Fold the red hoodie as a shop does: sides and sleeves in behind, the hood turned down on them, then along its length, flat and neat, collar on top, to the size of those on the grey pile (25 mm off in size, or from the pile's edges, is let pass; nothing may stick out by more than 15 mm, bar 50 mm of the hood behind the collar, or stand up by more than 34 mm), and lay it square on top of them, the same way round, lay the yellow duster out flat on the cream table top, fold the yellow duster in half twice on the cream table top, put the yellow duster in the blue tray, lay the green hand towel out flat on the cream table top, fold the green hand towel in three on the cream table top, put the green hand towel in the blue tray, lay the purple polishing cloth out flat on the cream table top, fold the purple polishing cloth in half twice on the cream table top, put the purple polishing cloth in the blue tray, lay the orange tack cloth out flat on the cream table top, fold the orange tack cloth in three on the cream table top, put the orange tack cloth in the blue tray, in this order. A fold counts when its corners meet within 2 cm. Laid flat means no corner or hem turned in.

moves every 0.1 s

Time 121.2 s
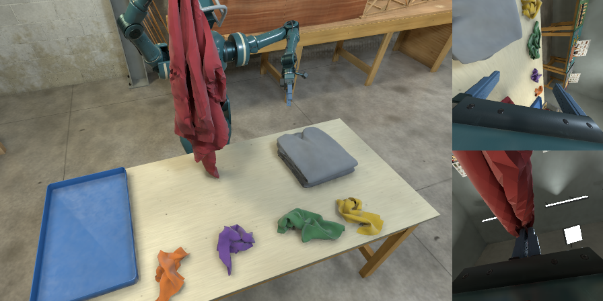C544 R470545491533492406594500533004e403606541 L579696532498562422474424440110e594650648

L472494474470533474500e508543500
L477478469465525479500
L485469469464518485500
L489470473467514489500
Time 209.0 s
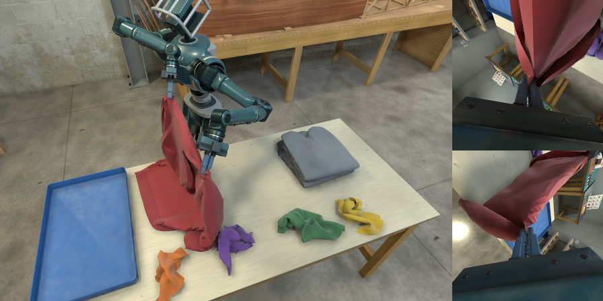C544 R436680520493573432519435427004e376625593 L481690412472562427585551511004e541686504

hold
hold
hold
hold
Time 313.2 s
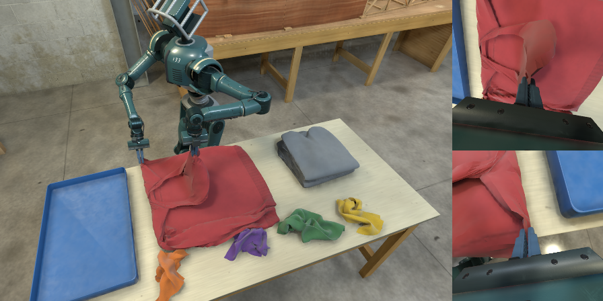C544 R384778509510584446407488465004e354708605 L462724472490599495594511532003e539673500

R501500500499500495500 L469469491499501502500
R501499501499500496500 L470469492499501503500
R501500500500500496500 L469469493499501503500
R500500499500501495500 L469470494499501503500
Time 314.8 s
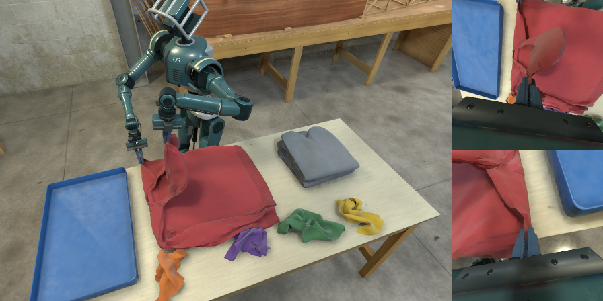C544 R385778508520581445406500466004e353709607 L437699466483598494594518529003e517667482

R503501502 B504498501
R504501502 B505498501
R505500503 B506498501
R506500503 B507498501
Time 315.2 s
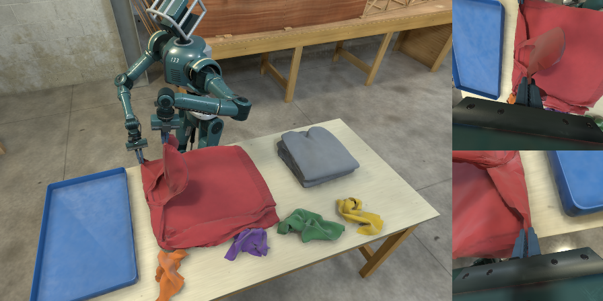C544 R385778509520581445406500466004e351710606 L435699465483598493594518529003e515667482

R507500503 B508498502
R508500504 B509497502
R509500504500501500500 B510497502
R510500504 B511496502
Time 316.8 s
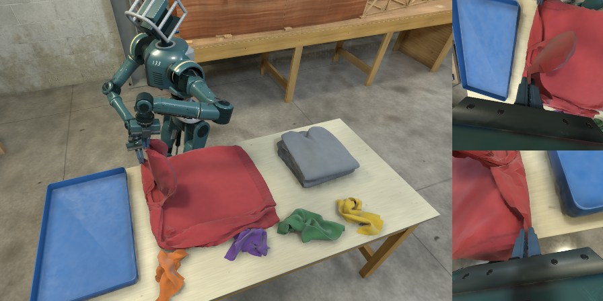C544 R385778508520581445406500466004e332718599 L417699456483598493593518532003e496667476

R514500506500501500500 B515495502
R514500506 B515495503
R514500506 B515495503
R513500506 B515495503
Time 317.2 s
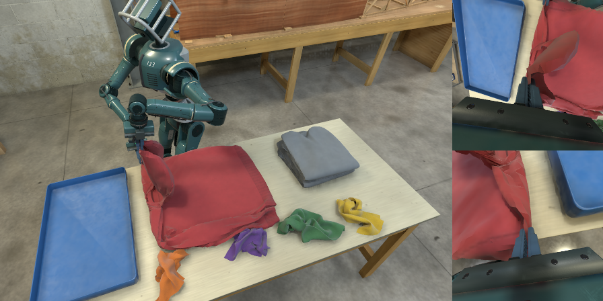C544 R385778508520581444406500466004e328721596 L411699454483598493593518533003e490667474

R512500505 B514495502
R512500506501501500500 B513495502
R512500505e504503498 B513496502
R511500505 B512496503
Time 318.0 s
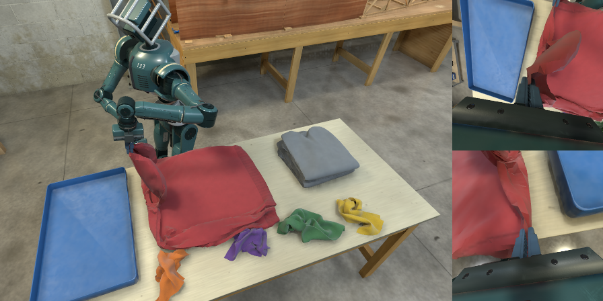C544 R385778508520581445406500465004e321724591 L402699450484598493592518534003e481667470

R507500503 B508498501
R506500503 B506498501
R506500503 B505498501
R504500502 B505498501
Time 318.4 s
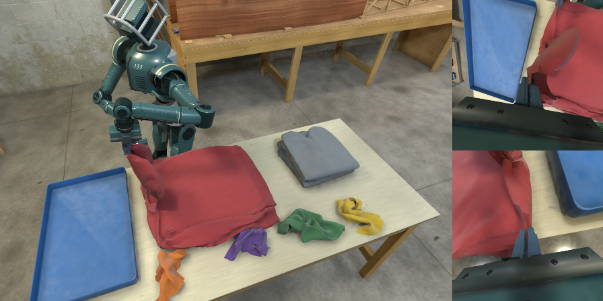C544 R385779508520581445406500466004e320726590 L400699448484598493592518534003e478667470

R503500501 B504499501
hold
B501500500
hold
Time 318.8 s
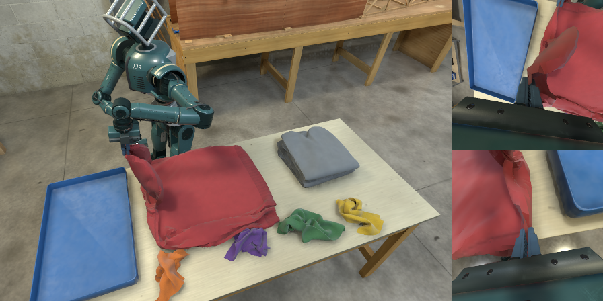C544 R385779508520581445406500466004e319726589 L399699448484598493592518534003e478667469

hold
R500500500
hold
hold
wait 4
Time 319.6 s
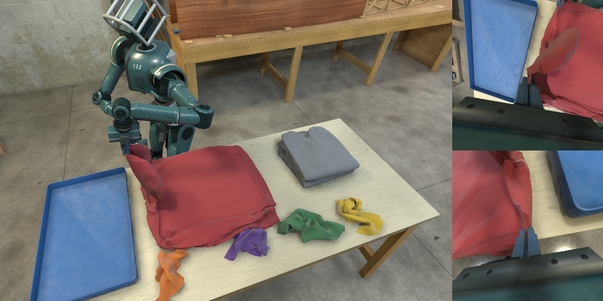C544 R385779508520581445406500466004e319726589 L399699448484598493592518534003e478667469

L482502494499500502500
L464503489498500503500
L457503487498500504500
L458502486498500505500
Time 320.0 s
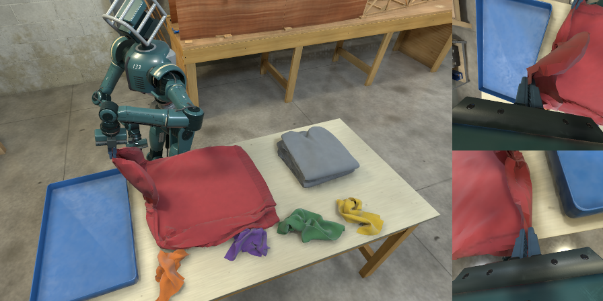C544 R385779508520581445406500466004e319726589 L384700443479597491591523534003e468666464

L459501486498501505500
L458501485497501504500
L458502485497500504500
L460504487498500505500e471496494
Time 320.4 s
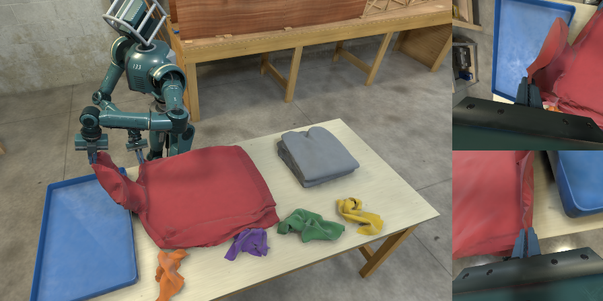C544 R385779508520581445406500466004e319726589 L366701436474596488590529532003e454665459

L462514488497500505500
L463523488496500505500
L463527488496500505500
L464526487496500505500
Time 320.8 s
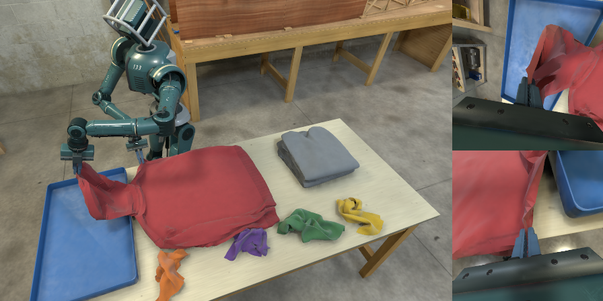C544 R385778508520581445406500466004e319727589 L351709431468593484588535531003e441666457

L464526486497499505500
L465527486497499505500
L465528486496500504500
L466530487496500504500
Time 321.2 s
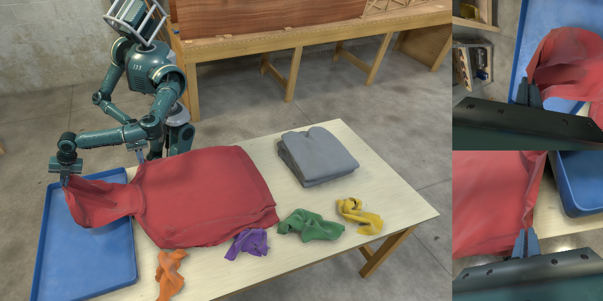C544 R385779508520581445406500466004e319727589 L333723424462590479586543529003e428671457

L470534490495500504500
L475539492494499504500
L478543492494499504500
L479543491494499503500
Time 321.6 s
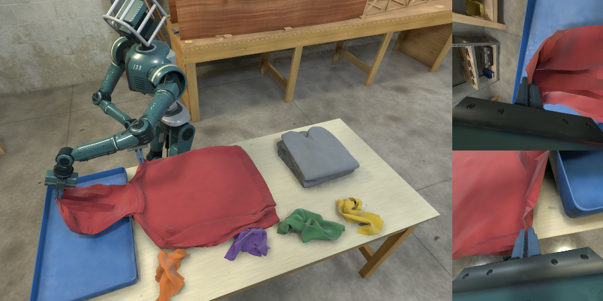C544 R385779508520581445406500466004e319727589 L322741420458586471583549527003e417680460

L479542491494499503500
L480541493494499503500
L481542493494499503500
L481539492495499503500
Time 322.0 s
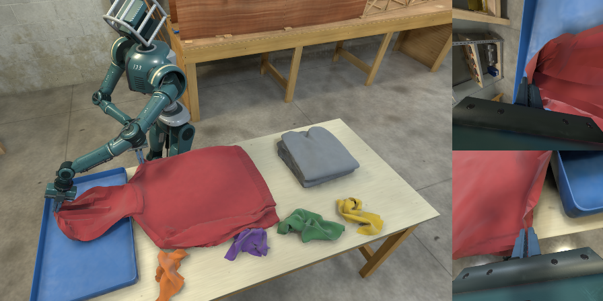C544 R385779508520581445406500466004e319727589 L313759417456582464581554523003e404690466

L488524494
L497508498498500501500
hold
hold
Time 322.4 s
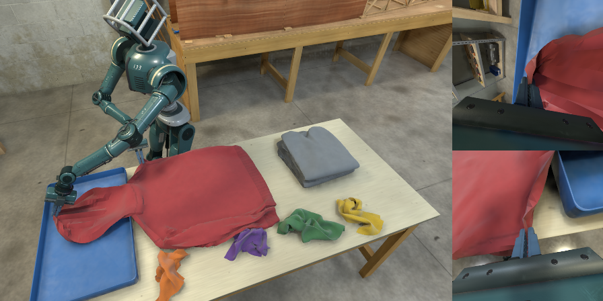C544 R385778508520581445406500466004e319727589 L311763416455581462580556522003e399694470

hold
hold
hold
L500499499500500500540
L500500499500500500540
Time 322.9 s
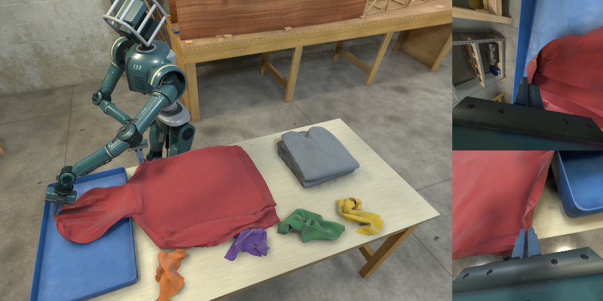C544 R385779508520581445406500466004e319727589 L311763416455581462580555522008e399694470

L499500500500500500540
L500500501500500500533
hold
hold
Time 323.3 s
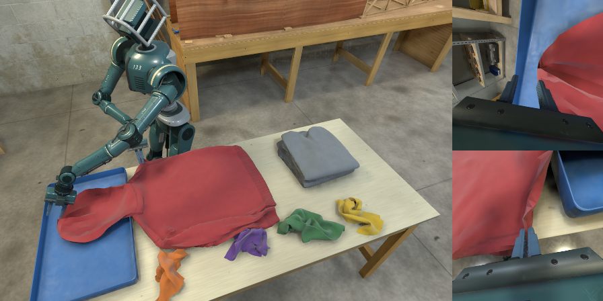C544 R385779508520581445406500466004e319727589 L311763416455581462580555522044e399694470

L500500499
hold
hold
hold
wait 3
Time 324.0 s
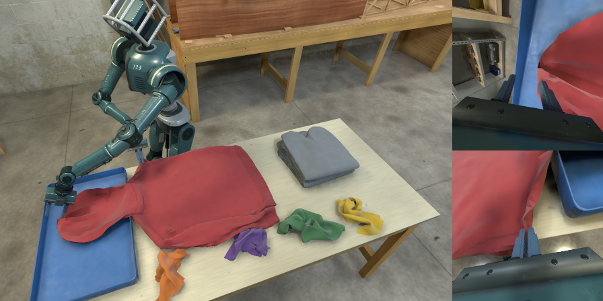C544 R385779508520581445406500466004e319727589 L311763416455581462580555523050e399694470

L508490504503499498500
L522475510506498496500
L532464512508498494500
L534464512510497494500
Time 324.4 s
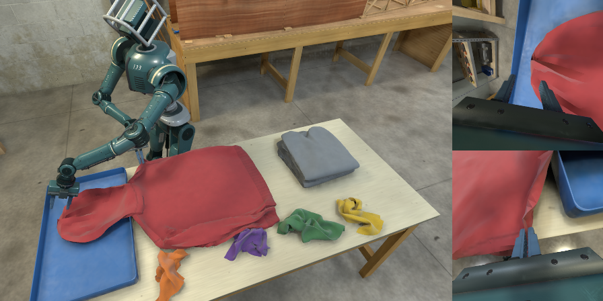C544 R385779508520581445406500466004e319727589 L321752420461587469583548530050e409687463

L532464512510497494500
L531463513510497493500e526475490
R500500500502500501500 L535471514509497493500
R500501501505500502500 L540486516507497494500
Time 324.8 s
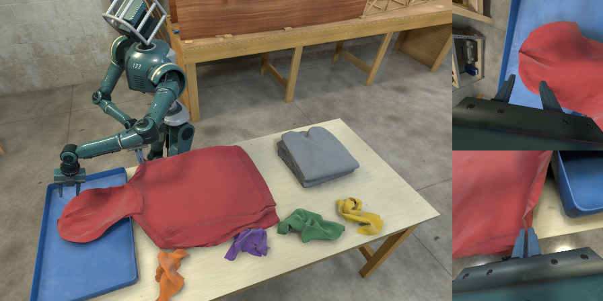C544 R385779508519582447406500466004e320725588 L336739426470593479585536539050e422677458

R500501500508500502500 L543497516505497494500
R500501500508500502500 L544498516505497494500
R500501501508500503500 L544497517505497494500
R499500501508500503500 L545497518505497494500
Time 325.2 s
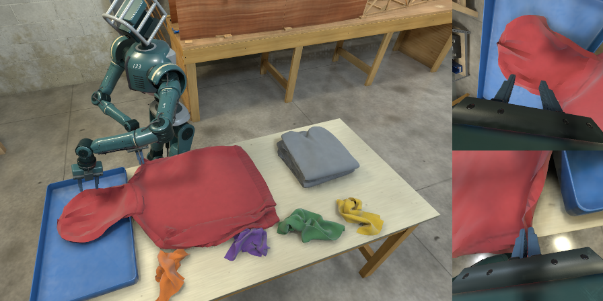C544 R385779508515589457406500466004e321723583 L355737434479596484585526545050e438675457

R499500501508500503500 L545497517505497494500
R499501501508500502500 L545498517505496494500
R500500501508500502500 L545498517505496494500
R500499501508500503500 L544498517506497493500
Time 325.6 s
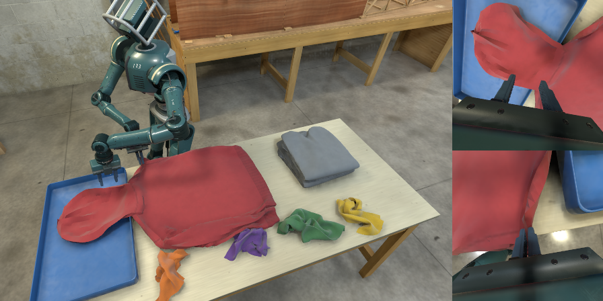C544 R385779509512594468406500466004e324721578 L375736441488599490585516551050e453673459

R499499501508500503500 L543497516506497494500
R499500500508500503500 L543497516505497494500
R499500501508500503500 L543497517505497494500
R500500501508500502500 L543497517505497494500
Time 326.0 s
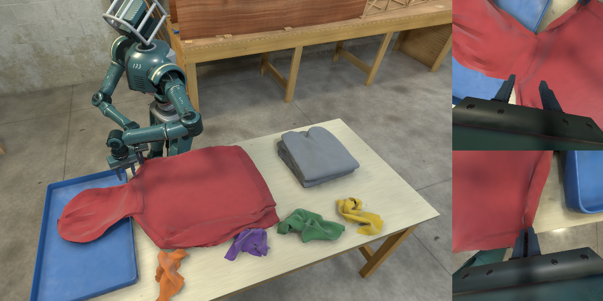C544 R384779509507598480406500466004e327719573 L393735449497600497583504556050e467672463

R499500501506500502500 L533498513504497495500
L514499506
hold
hold
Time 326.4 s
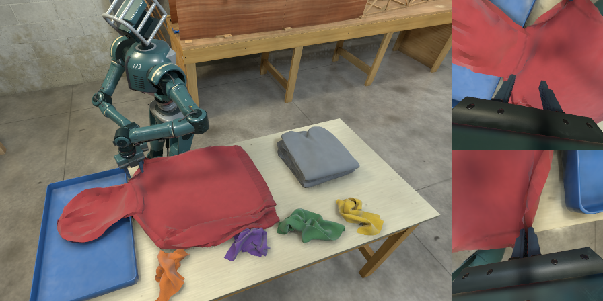C544 R384779509506598483406500466004e328718571 L399734451500600500582500557050e473671466

hold
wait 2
R499500500 B499500501
R495500500501501500500 B497500504
R491499499501502500500 B495501508
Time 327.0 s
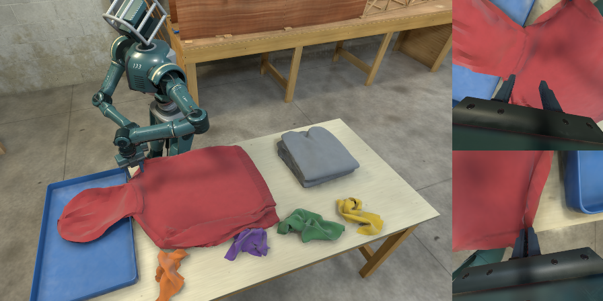C544 R384779509506599484406500466004e329718571 L400735452500600500582500558050e474671467

R487499499500502500500 B493502512
R483500499500503500500 B491502515
R481500498500504500500 B489502517
R479500498500504500500 B488502519
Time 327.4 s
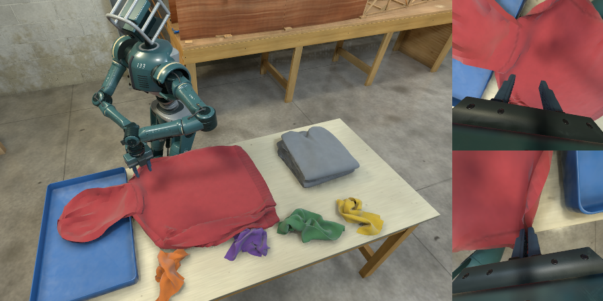C544 R384779509506598484406500466004e329717572 L410734453500600500579500561050e483671472

R478500498500504500500 B487502520
R478500498500504500500 B487502521
R478500498500504500500 B487502520
R479500498500504500500 B488502519
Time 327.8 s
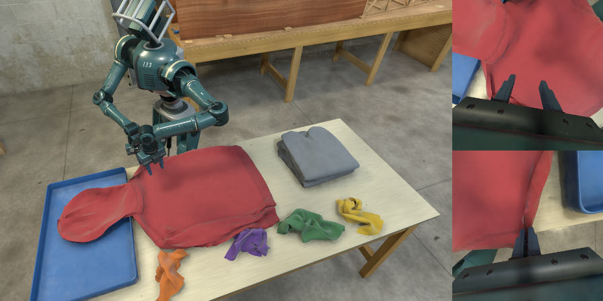C544 R384779509506598483406500466004e330716572 L423734457500600500575500566050e495671480

R481500498500503500500 B489502517
R484500499501502500500 B491502514
R488500499501502500500 B494501511
R492500499500502500500 B496501508
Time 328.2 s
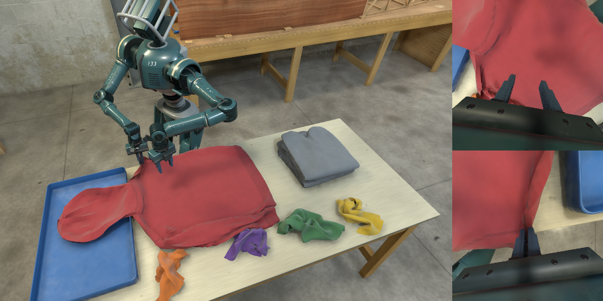C544 R385779509506599484406500466004e331715573 L433734460500600500572500569050e503671486

R496500500
R498500500 B499500501
R498500501 B500500502
R497500502500501500500 B500500504
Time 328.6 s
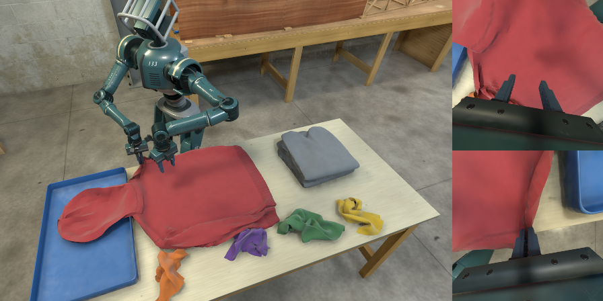C544 R384779509506598484406500466004e330715573 L434734460500600500571500570050e504671487

R496500502500502500500 B500500506
R495500502501502500500 B499500508
R493500502501502500500 B499500510
R492500503500502500500 B499500512
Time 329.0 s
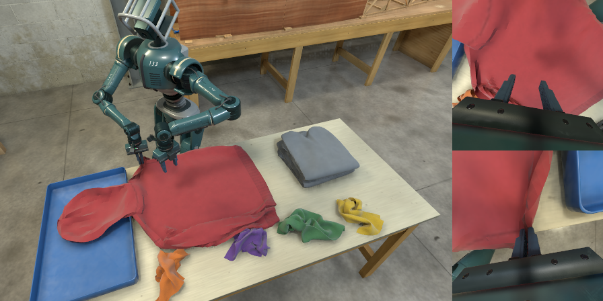C544 R384779509506599484406500466004e329715572 L438734461500600500570500572050e507671489

R492500504500503500500 B499500514
R490500504500503500500 B499500516
R489500504500503500500 B499500517
R489500504500504500500 B499500518
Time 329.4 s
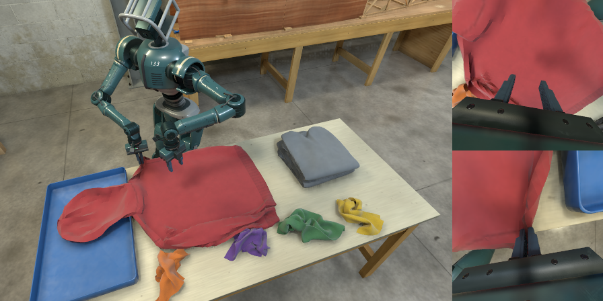C544 R384779509506598483406500466004e328715570 L444734462500600500566500575050e512671494

R488500505501504500500 B499500519
R487500505501504500500 B499500520
R486500505500504500500 B499500521
R486500506500504500500 B499500522
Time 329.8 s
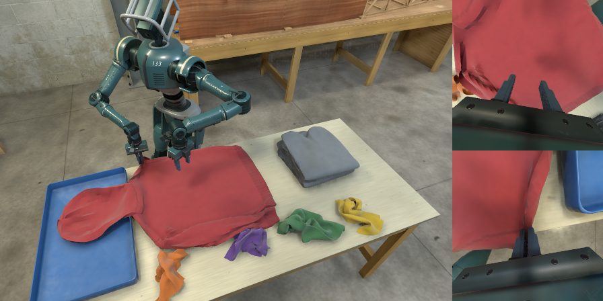C544 R384779509506598484406500466004e326715568 L453734464500600500561500579050e519671500

R486500506500505500500 B499500522
R485500506500505500500 B498500523
R484500506501505500500 B498500524
R485500506501505500500 B499499524
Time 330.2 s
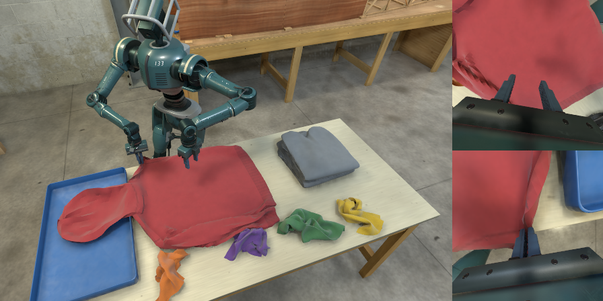C544 R384779509506598484406500466004e323715566 L463734467500600500555500583050e526671508

R486500505500505500500 B499499523
R485500505500504500500 B499500523
R485500506500504500500 B499500523
R487500506500505500500 B498500522
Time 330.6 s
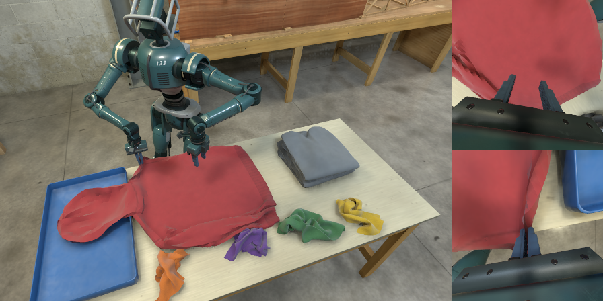C544 R384779509506598483406500466004e321715563 L472734471500600500549500587050e532671516

R486501506501505500500 B498500521
R487500506501504500500 B499500521
R488500505500504500500 B499500520
R488500504500504500500 B499500518
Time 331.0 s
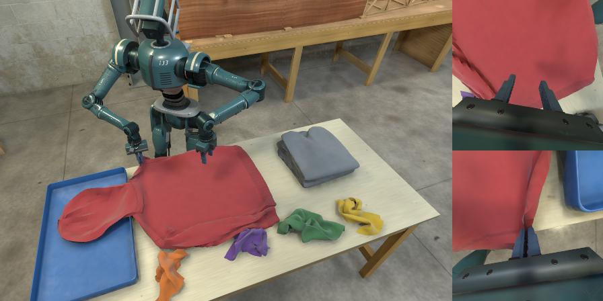C544 R384779509506598484406500467004e319714561 L480734475500600500544500590050e537671524

R489500504500503500500 B499500517
R490500503500503500500 B499500516
R491500503500503500500 B499500514
R492500503501502500500 B500500512
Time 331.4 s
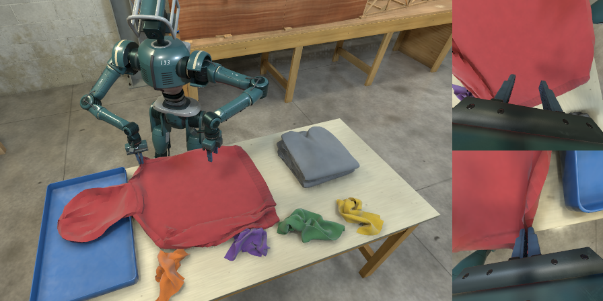C544 R384779509506598483406500467004e318714559 L486734478500600500540500592050e541671530

R493500503501502500500 B500500511
R495500502500502500500 B499500509
R496500502 B499500507
R497500502500501500500 B500500505
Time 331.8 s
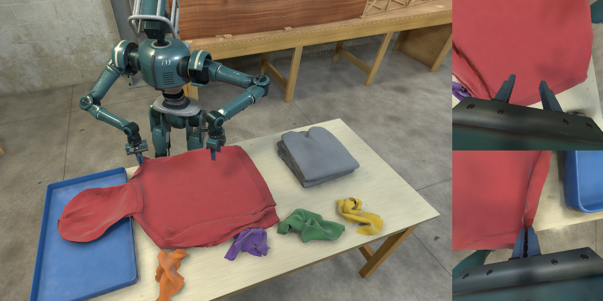C544 R384779509506598483406500466004e318714558 L490734481500600500536500593050e543671534

R498500501
hold
R501500500 B500500501
B500500503
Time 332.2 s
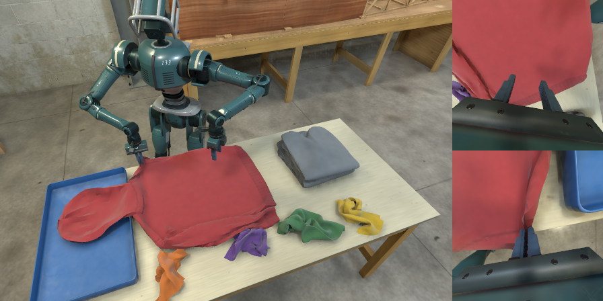C544 R384779509506598484406500467004e317714557 L490734481500600500536500593050e543671535

R499500501 B500500504
R496500501500501500500 B500500505
R495500502 B500500507
R495500503500501500500 B500500508
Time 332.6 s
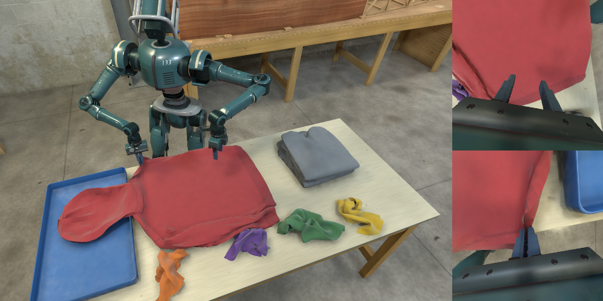C544 R384779509506598483406500466004e317714556 L492734482500600500534500594050e544671536

R494500503500502500500 B500500510
R493500503501503500500 B500500511
R493500504501503500500 B500500512
R492500504500503500500 B500500513
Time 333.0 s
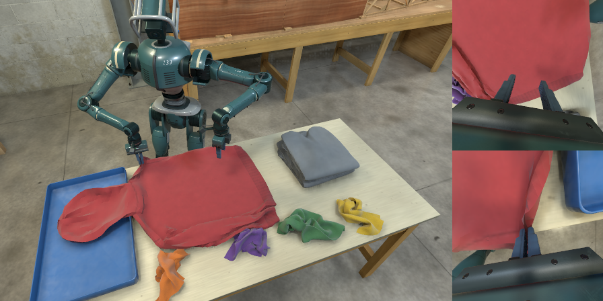C544 R384779509506599484406500466004e317713555 L496734484500600500531500595050e546671541

R490500504500503500500 B500500515
R490500505500503500500 B500500516
R490500505500503500500 B500500517
R489500505500504500500 B500500518
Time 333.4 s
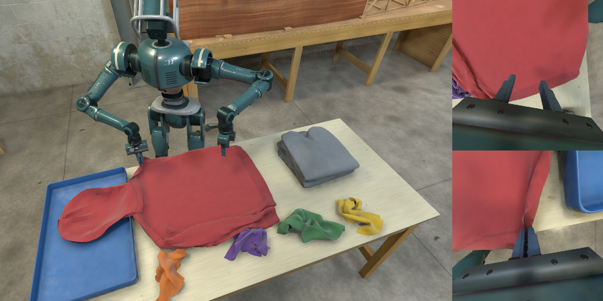C544 R384779509506598483406500466004e315713553 L501734488500600500527500596050e548671547

R488500506500504500500 B500500519
R487500506501504500500 B500500520
R487500506501504500500 B500500521
R486500507500504500500 B500500522
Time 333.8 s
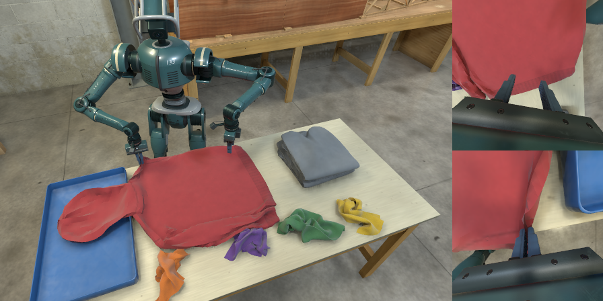C544 R384779509506599484406500466004e314712550 L508734493500600500521500598050e551671555

R486500507500504500500 B500500522
R486500507500505500500 B500500522
R486500507500505500500 B500500523
R485500507500505500500 B500500524
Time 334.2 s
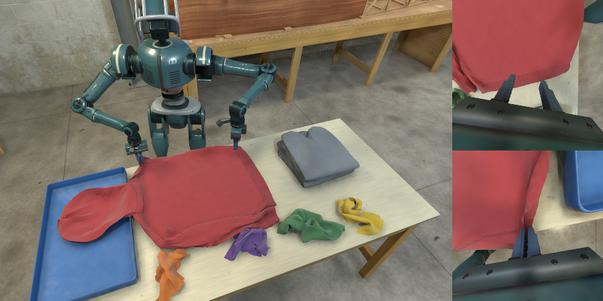C544 R384779509506598483406500467004e313710547 L515734500500600500514500599050e554671564

R485500507501505500500 B500500523
R485500507501505500500 B500500524
R485500507500505500500 B500500524
R486500508500504500500 B500500524
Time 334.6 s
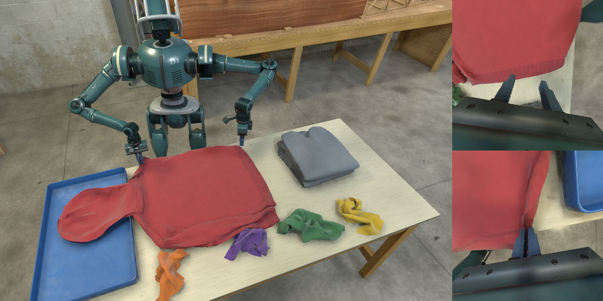C544 R384779509506598484406500467004e311708543 L522734507500600500506500600050e556671574

R485500508500504500500 B500500524
R485500507500505500500 B500500524
R485500507500505500500 B500500523
R486500507501505500500 B500500523
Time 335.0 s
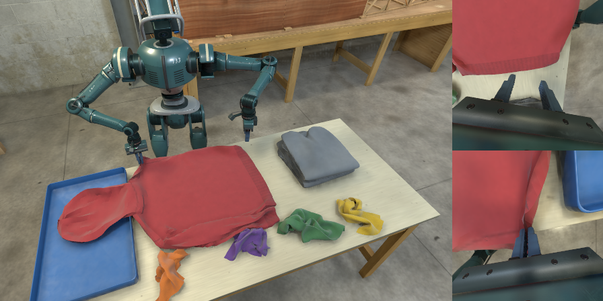C544 R384779509506598483406500467004e311706540 L528734514500600500500500600050e558671584

R486500507501505500500 B500500523
R486500507500504501500 B500500522
R487500507500504500500e490493505 B500500521
R487500507500504500500 Le501499499 B500500521
